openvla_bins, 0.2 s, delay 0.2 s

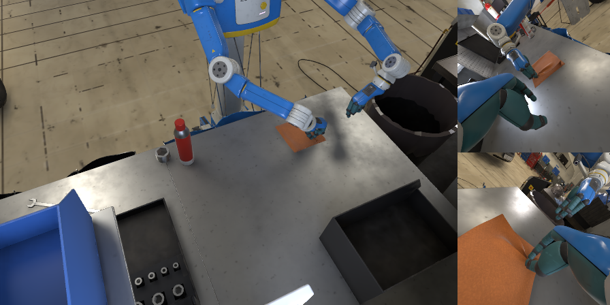R 343 -65 1248, 6 56 82, 91 -36 18, 0, tips 16 40 122, 16 56 123, 6 44 70. L 504 -161 1233, 1 58 81, 85 -43 30, 24, tips 15 -20 125, 15 -74 125, 6 -44 74. Base. Camera 999, -1 -58 -82

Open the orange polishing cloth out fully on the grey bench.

127 128 128 128 128 128 0 128 129 128 128 127 128 128 128 127 128 128 128 128 128 128 65 128 128 128 128 128 128 128 128 128 128 128 128
